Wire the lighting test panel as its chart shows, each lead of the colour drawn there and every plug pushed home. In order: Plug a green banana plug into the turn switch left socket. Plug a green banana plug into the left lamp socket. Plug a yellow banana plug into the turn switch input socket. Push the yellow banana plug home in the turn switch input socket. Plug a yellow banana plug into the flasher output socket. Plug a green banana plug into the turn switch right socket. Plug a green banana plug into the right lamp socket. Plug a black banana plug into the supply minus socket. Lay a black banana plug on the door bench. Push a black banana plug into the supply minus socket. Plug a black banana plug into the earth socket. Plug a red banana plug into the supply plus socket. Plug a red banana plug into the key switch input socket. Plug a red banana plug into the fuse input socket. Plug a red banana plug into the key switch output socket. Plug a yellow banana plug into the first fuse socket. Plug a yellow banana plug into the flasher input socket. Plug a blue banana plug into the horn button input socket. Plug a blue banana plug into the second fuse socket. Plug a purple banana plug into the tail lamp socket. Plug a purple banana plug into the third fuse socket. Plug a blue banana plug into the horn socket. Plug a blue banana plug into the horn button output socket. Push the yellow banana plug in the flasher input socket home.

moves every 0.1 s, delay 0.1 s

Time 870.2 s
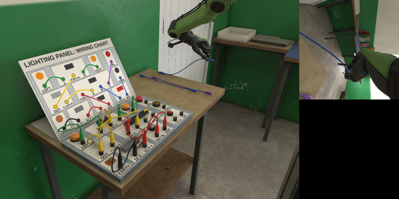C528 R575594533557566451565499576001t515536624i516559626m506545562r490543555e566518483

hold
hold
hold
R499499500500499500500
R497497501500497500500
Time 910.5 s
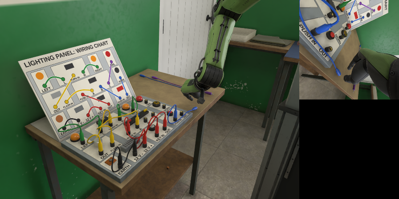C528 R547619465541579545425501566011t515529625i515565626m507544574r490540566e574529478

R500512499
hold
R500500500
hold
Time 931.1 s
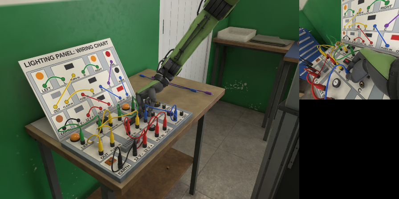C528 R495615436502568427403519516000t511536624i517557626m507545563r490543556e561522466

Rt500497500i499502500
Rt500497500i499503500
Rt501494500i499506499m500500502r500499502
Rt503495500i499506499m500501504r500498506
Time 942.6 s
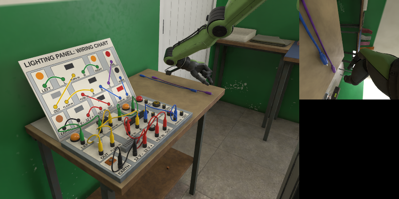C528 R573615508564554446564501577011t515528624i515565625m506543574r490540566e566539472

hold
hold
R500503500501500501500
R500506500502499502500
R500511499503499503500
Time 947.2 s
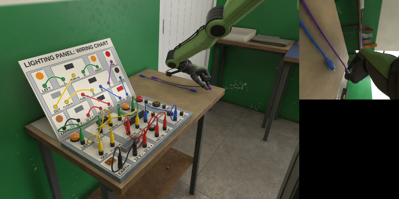C528 R573622509558564450567497574002t515535624i516558625m506546562r490544555e564538471

hold
hold
hold
R500498499e499497500
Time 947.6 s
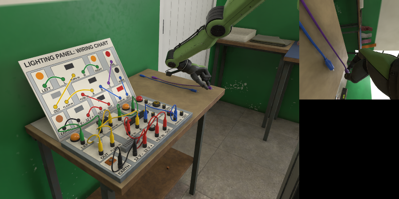C528 R573621509558564450567496574001t516535624i516558625m506546562r490544555e564538471

R500491499e499490500
R500483500e499483500
R500479500e500479500
R501482499e500481500
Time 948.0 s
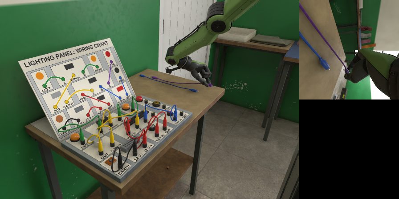C528 R573616509558564450567497574001t516535624i516558625m506546562r490544555e564534471

R501489499
hold
hold
hold
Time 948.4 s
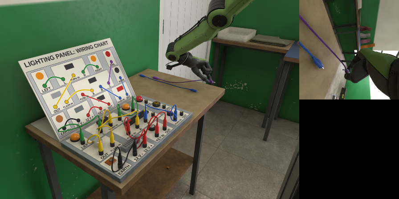C528 R573613509559564450567496574001t516535624i516558625m506546562r490544555e565530471

hold
hold
R499497502500499501500
R497495505500498501500
R495491510501495501500
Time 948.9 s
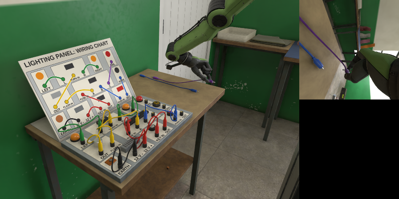C528 R573612510559564451567497574001t516535624i516558625m506546562r490544555e565529471

R494488515501493501500
R492483518502491502500
R489479518502489502500
R488477517503486503500
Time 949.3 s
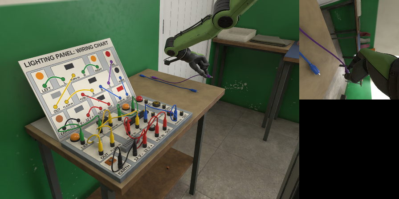C528 R570607516562566458559496581001t516535624i516558625m506546562r490544555e572531473

R488477518503485504500t501514495i502487495
R489477516503484504500t501513496i501488496
R489477515504483504500t501511497i501489497
R491476513504483504500t502512496i502488496
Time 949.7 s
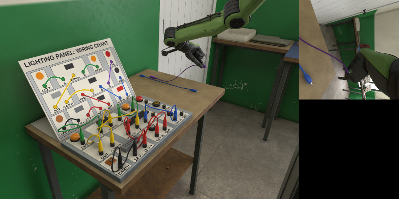C528 R564597524565571475540495591001t515536624i516558625m506546562r490544555e583531478

R492474512505482503500t501511496i502489496
R494473510505482502500
R497472508505482501500
R498472505505483499500
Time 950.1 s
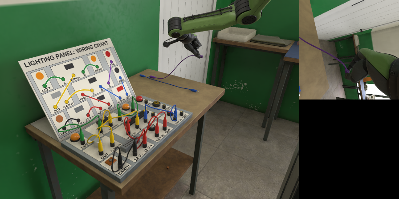C528 R560586530565576498515490598001t515536624i516558625m506546562r490544555e595528484

R499472503505483498500
R499471502505483497500
R500471501505483496500
R501472500505483495500
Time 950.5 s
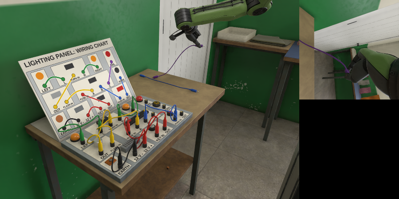C528 R559574533565574520489483598001t515536624i516558625m506546562r490544555e605520491

R501472500506483494500
R500472500506484493500
R499472500507485493500
R498472501507486492500
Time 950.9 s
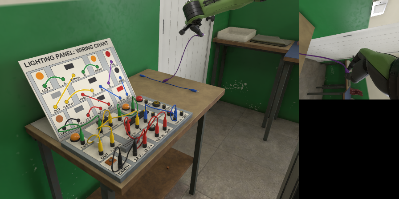C528 R559561533562566543463477590001t515536624i516558625m506546562r490544555e610507498

R497473502507487492500
R495475503508489492500
R493477505508490494500
R491477507508492495500
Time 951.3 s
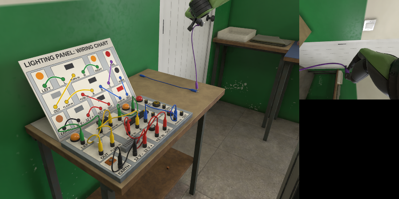C528 R558549535559553561443473578001t515536624i516558625m506546562r490544555e609493505

R489477508508493495500
R489479509508495497500
R489482508507496498500
R492487506505498499500
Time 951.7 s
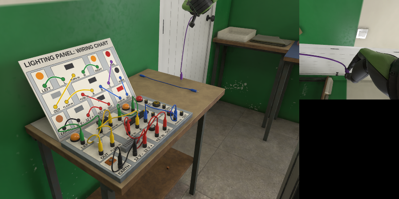C528 R553540539554541573433469567001t515536624i516558625m506546562r490544555e602481507

R495492504503499500500
R498496502502499500500
hold
hold
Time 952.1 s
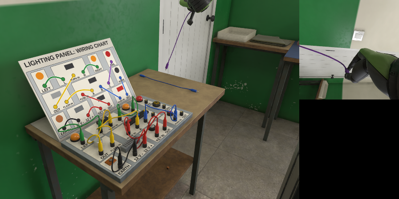C528 R551535541553537577431466564001t515536624i516558625m506546562r490544555e599478508

hold
hold
hold
hold
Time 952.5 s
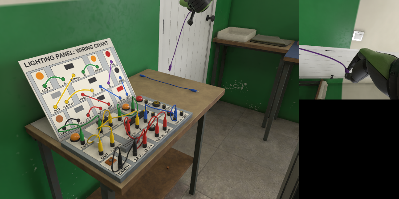C528 R551535541553537577431466564001t515536624i516558625m506546562r490544555e599477508

hold
hold
hold
hold
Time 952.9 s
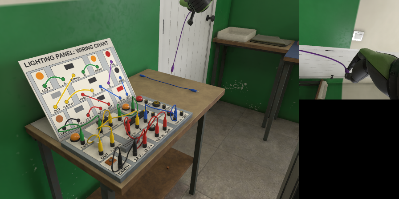C528 R551535541553537577431466564001t515536624i516558625m506546562r490544555e599477508

hold
hold
hold
hold
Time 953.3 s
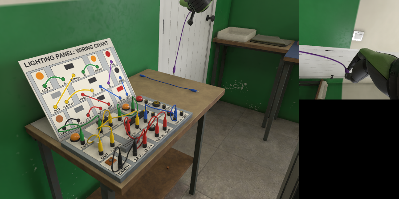C528 R551535541553537577431466564001t515536624i516558625m506546562r490544555e599477508

hold
hold
hold
hold
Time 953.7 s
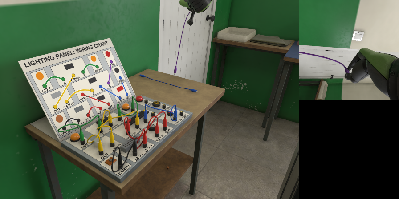C528 R551535541553537577431466564001t515536624i516558625m506546562r490544555e599477508

hold
hold
hold
hold
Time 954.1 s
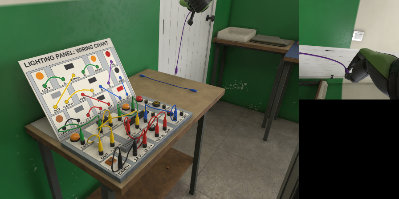C528 R551535541553537577431466564001t515536624i516558625m506546562r490544555e599477508

hold
hold
hold
hold
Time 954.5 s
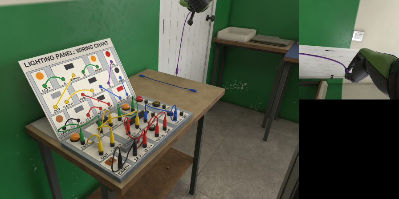C528 R551535541553537577431466564001t515536624i516558625m506546562r490544555e599477508

hold
hold
hold
hold
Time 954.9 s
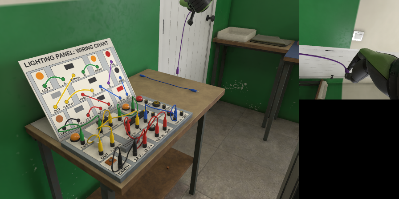C528 R551535541553537577431466564001t515536624i516558625m506546562r490544555e599477508

hold
hold
hold
hold
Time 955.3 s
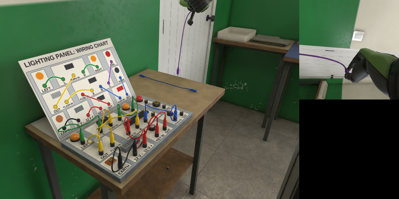C528 R551535541553537577431466564001t515536624i516558625m506546562r490544555e599477508

R497498497499499501500
R493497492499498501500
R489495485497496503500
R484494480496493504500
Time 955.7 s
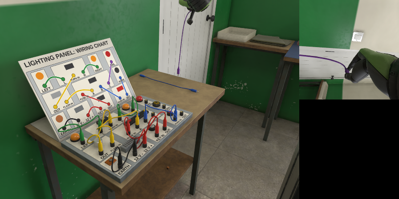C528 R549535539551538577430466563001t515536624i516558625m506546562r490544555e599478508

R480493475495490505500
R478493471493489505500
R477493470492489506500
R477495471492488506500t502512496i502488496
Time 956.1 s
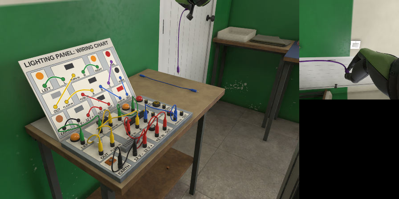C528 R540532529538547580425466556001t515536624i516558625m506546562r490544555e597476508

R477497471491487506500t502515495i502485495
R477498470491486506500t502511497i502489497
R478501471490486506500t502512496i502488496
R478503472489486505500t502515494i502485494
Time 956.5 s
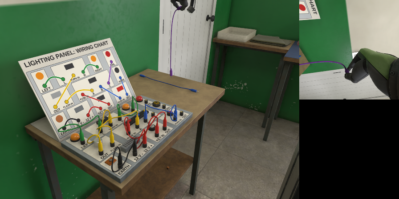C528 R530531516518560578418465546001t515536624i516558625m506546562r490544555e596474508

R478503471489487505500t502512496i502488495
R478503471488486505500e503506500
R478504472488486506500t502515495i503485495e502504500
R478505475488487506500t502518493i503483493
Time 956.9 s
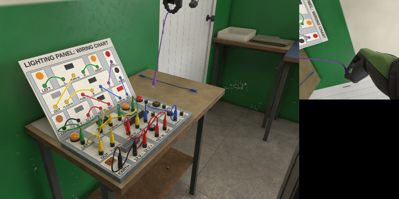C528 R519533503498573569413465534001t516536624i516558625m506546562r490544555e597477508

R481505478490489505500t502520492i503480492
R484503482491490504500t503522490i503477489
R485502484491491504500e482468501
R483502481490490503500t504519492i500479490e478462500
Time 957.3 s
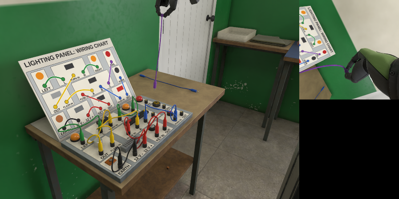C528 R511534493482581555410463525000t515537623i520558625m506546562r490544555e597477508

R480503477487488503500t505521492
R479505478486487504500t504518493i503482493
R481505481485488504500t504521491i504480491
R483506484485488504500t503524490i504477490
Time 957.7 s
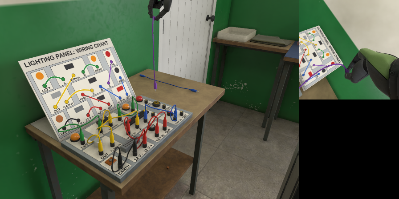C528 R502536483470588537409462516000t516536623i516557625m506546562r490544555e593469508

R483506487485488503500t504525489i505476488
R484506489485489502500
R487506492485490501500i503475488
R491506495486492501500
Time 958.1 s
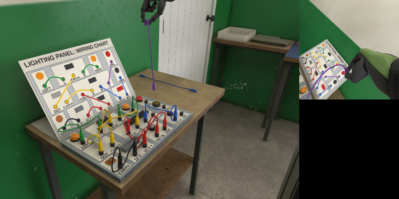C528 R496538476462592511408461509000t516536623i516557625m506546562r490544555e594471508

R494504498489493501500t503523490i504478490
R497502500492495500500t502515495i501486495
R498501500494496500500t501510497i500490497
hold
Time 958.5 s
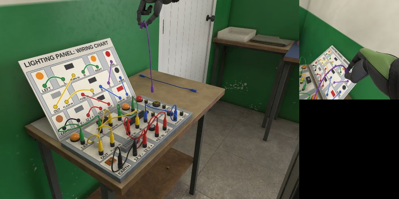C528 R493540474462592492408462506000t516536623i517558625m506546562r490544555e595473508

Ri502489496
hold
hold
hold
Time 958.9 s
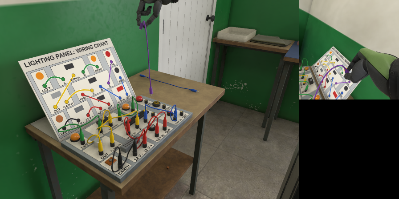C528 R492540474462592489408462505001t516536624i516558625m506546562r490544555e595473508

R500500500498499499500
R499501500496498499500
R499503501494496499500
R500503503492495499500
